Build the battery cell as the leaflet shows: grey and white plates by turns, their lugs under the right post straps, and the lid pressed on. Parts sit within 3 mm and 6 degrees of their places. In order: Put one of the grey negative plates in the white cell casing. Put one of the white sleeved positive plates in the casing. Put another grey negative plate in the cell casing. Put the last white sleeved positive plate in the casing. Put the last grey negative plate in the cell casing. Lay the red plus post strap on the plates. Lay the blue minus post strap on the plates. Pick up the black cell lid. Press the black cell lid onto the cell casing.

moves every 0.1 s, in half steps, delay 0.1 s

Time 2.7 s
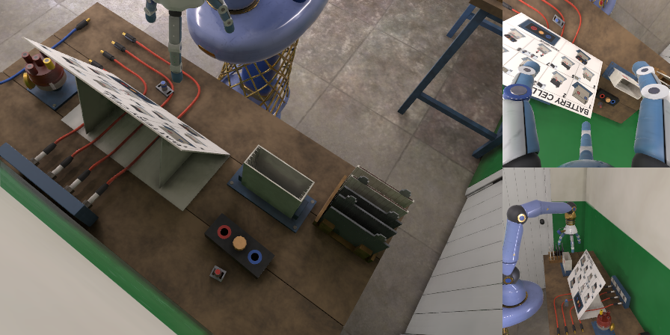C565 R478616362500600501581500441142t500418647i571541647m429541647e489552444

hold
B500502500
B500507500
B500514500
B500520500
B500527500
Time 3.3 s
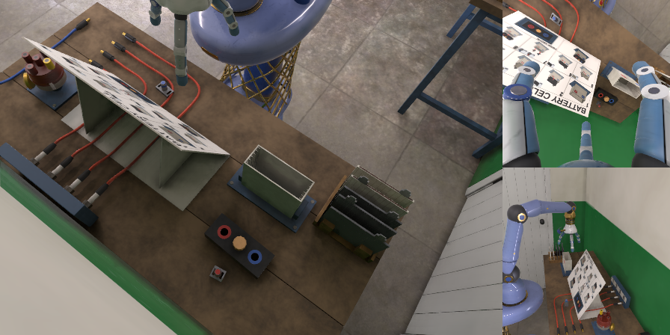C565 R481616360501600501581500441142t500418647i571541647m429541647e491552442

B500533500
B500538500
B500542500
B500546500
B500549500
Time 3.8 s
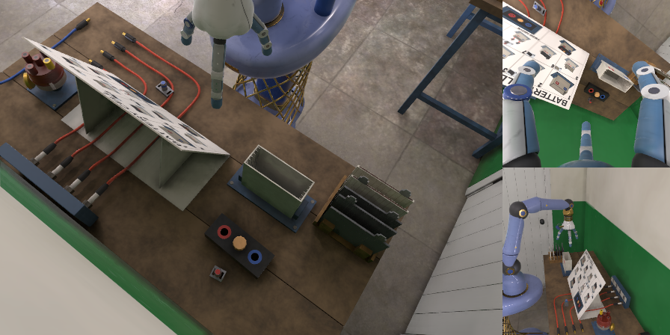C565 R497616348501600501581500441142t500418647i571541647m429541647e506552431

B500551500
B500552500
B500552500
B500550501
B500548500
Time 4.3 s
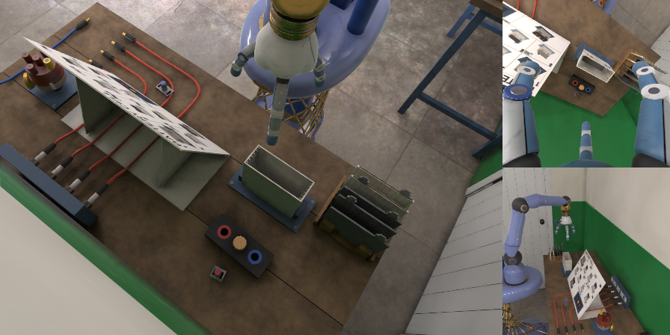C565 R519616332500600501581500441142t500418647i571541647m429541647e528552415

B500545500
B500541500
B500536500
B500530500
B500524500
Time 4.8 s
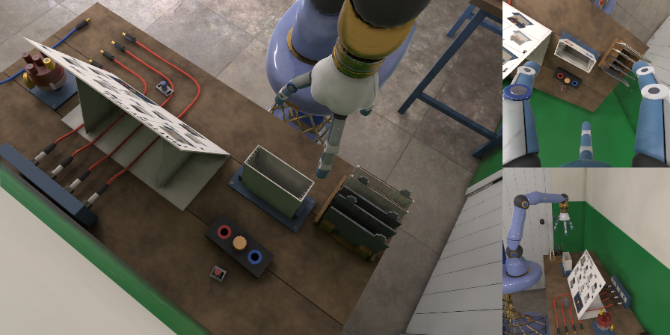C565 R537616319500600501581500441142t500418647i571541647m429541647e546552402

B500518500
B500511500
hold
hold
hold
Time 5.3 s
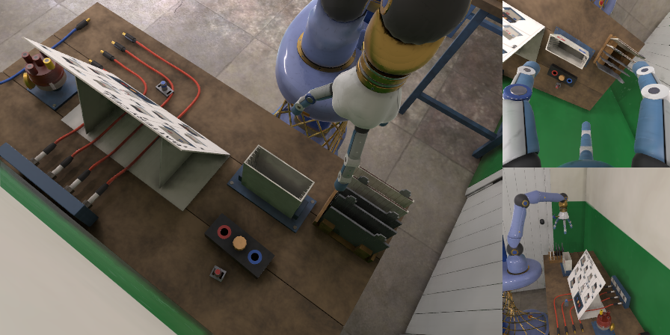C565 R542616316500600501581500441142t500418647i571541647m429541647e553552397

hold
hold
hold
R502502500500504500500
R504504497500510500500
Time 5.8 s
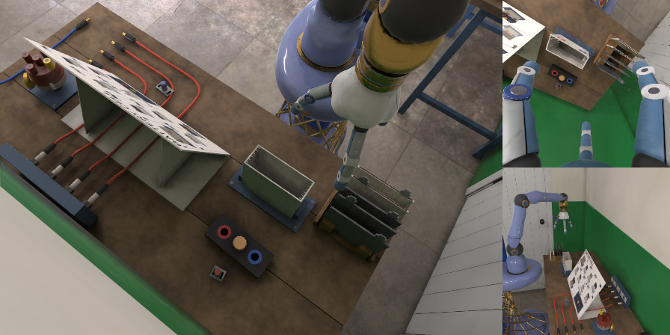C565 R542616316501600501581500441142t500418647i571541647m429541647e553552397

R504508497500518500500
R506510497500524500500
R507512495500530500500
R507514493500534500500
R507516495500534500500
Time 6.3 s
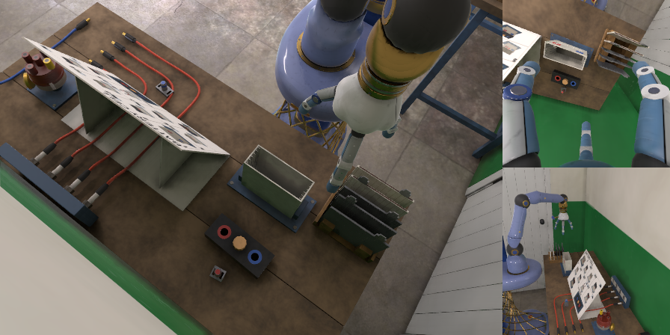C565 R544619314501600501566500425142t500418647i571541647m429541647e553552396

R509514494500534500500
R509512494500534500500
R507514493500534500500
R507514493498534500500
R507514493498534500500
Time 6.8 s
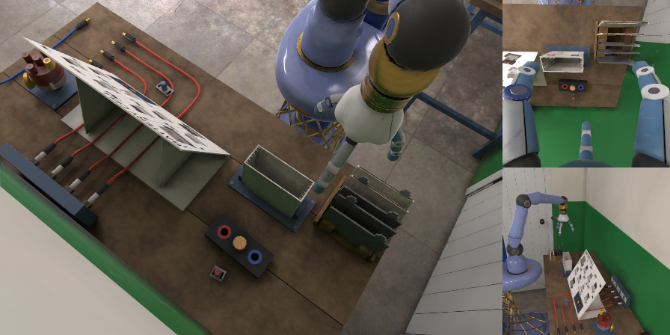C565 R546623313501600501539501408142t500418647i571541647m429541647e553553394

R507516495500534500500
R507516495500534500500
R507516493500534500500
R507514493500534500500
R507514493500534500500
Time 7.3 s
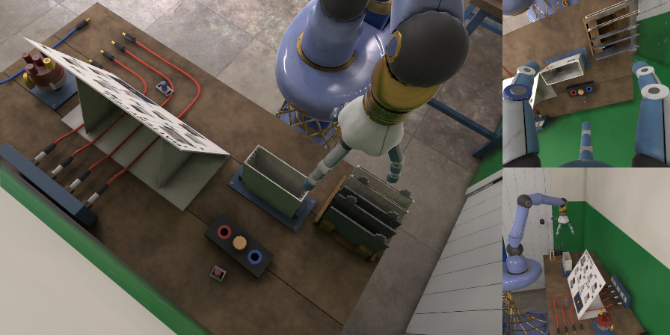C565 R547627311501600501508500400142t500418647i571541647m429541647e553554392

R507516495500534500500
R507516495500534500500
R509514494498534500500
R509512492498534500500
R507512495500534498500
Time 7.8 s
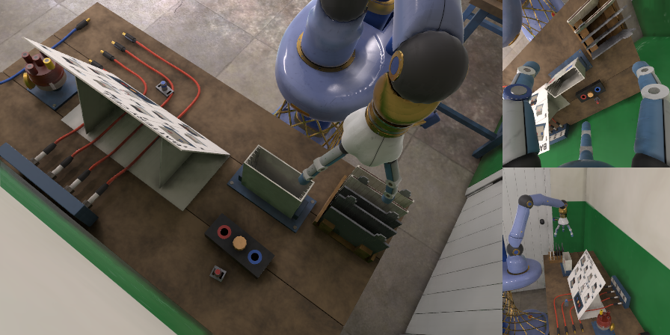C565 R549631309500600500476500403142t500418647i571541647m429541647e553554390

R507514493500534498500
R509516494500534500500
R509514494500530500500
R507510497500526500500
R504508497500520500500
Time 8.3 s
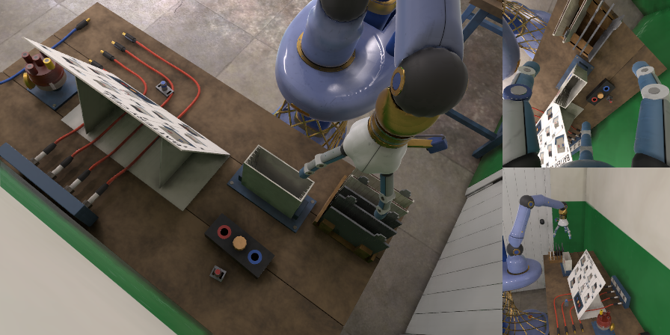C565 R551635308501600500448501414142t500418647i571541647m429541647e554555387

R502506498500514500500
hold
hold
hold
hold
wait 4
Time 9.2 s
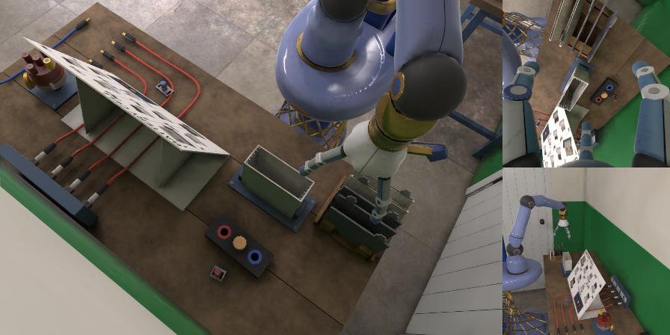C565 R552636307501600500441501419142t500418647i571541647m429541647e554555387

R504504497t500505500i496498500m504498500
R507510495t500510500i491495500m509495500
R511518492t500511500i490494500m510494500
R512524489t500510500i491495500m509495500
R516530487t500507500i491495500m509495500
R518534486t500506500i491495500m509495500
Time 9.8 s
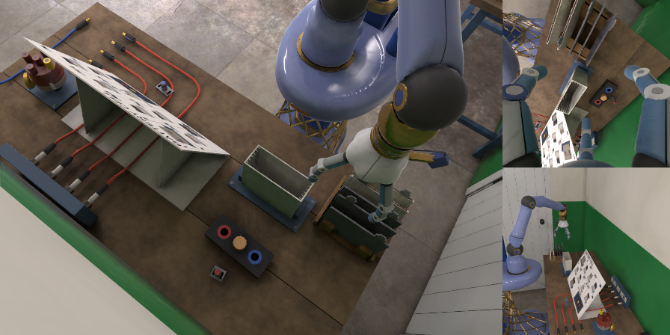C565 R554640306501600500441501419123t500430647i560535647m440535647e554556384

R520536486t500505500i491495500m509495500
R521536484498500500500t500506500i491495500m509495500
R521534484t500507500i491495500m509495500
R521534484t500508500i491494500m509494500
R521534484t500508500i490494500m510494500
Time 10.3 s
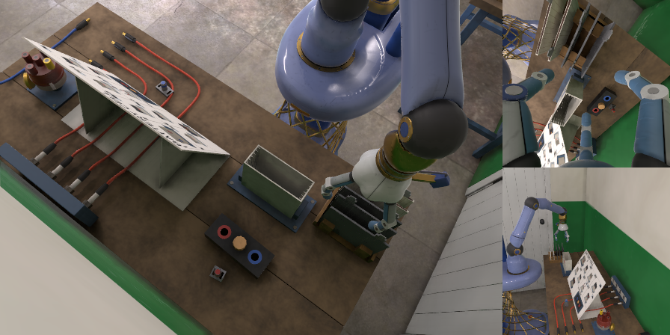C565 R559649302501600500441500419096t500440647i547527647m453527647e554559378

R521534484t500508500i490494500m510494500
R522534486t500508500i489494500m511494500
R522534486t500508500i489494500m511494500
R519532484t500511500i489494500m511494500
R515526485t500512499i488493499m512493499
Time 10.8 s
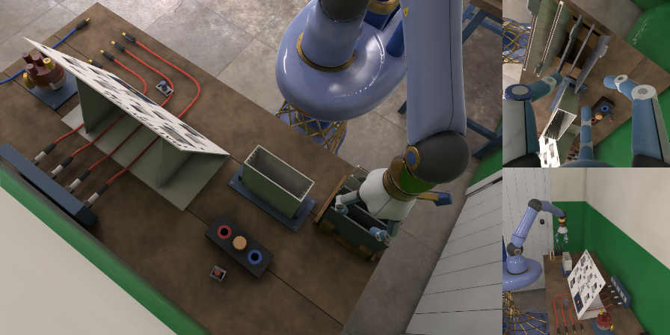C565 R565659297501600500441500419065t500453647i532519647m468519647e556563371

R510520490t500513499i490494499m510494499
R507514495t500513500i495497500m505497500
R504506497t500512500i497498500m503498500
Rt500505500
Rt500507497i488493495m512493495
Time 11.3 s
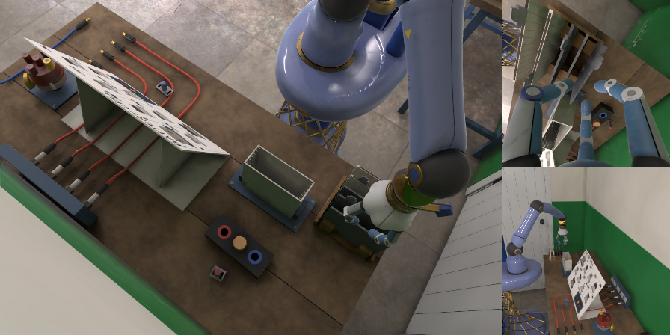C565 R567664295501600500441500419034t500472647i520512647m480512647e556566367

R500500500t500502500i499500500m501500500
Rt500503499i496498498m504498498
Rt500510497i490494495m510494495
Rt500501501i504502501m496502501
Rt500503499i498499499m502499499
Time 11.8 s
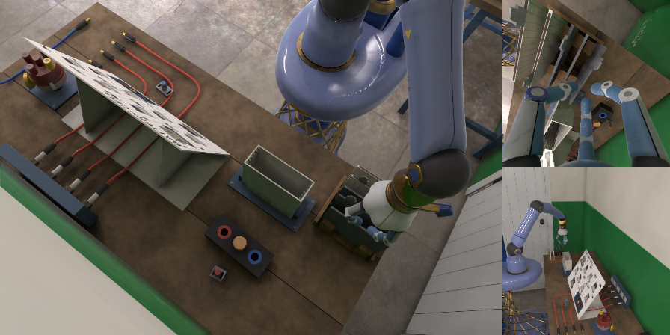C565 R567664295501600499441500419018t500479645i513508644m487508644e556566367

Rt500496503i509505504m491505504
hold
Rt500495501i507504502m493504502
R500504500
R500508500
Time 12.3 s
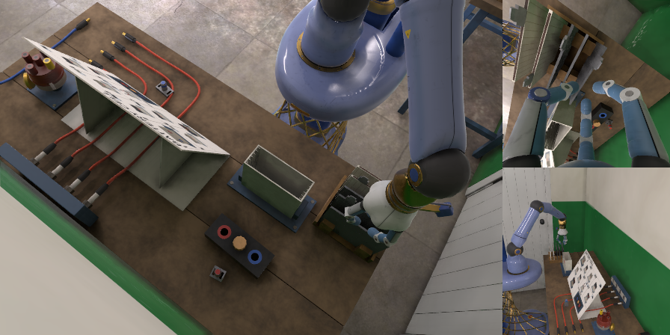C565 R567664295501600499441500419027t500478647i518511646m482511646e556566367

R500512498t500499500
R500512498
R500512500
R500510500
R500510498
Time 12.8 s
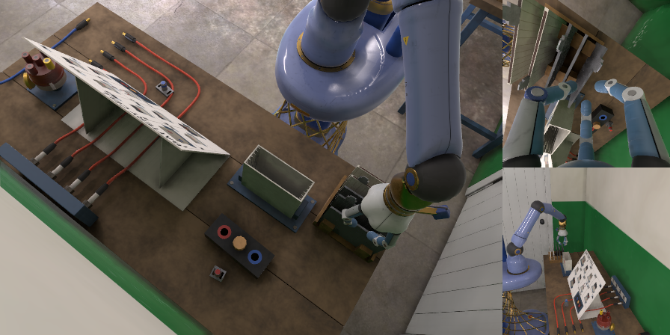C565 R568667294501600500441500419032t500476646i521512646m479512646e556567366

R498510498
R498510498
R498510500
R500512500
R500512500
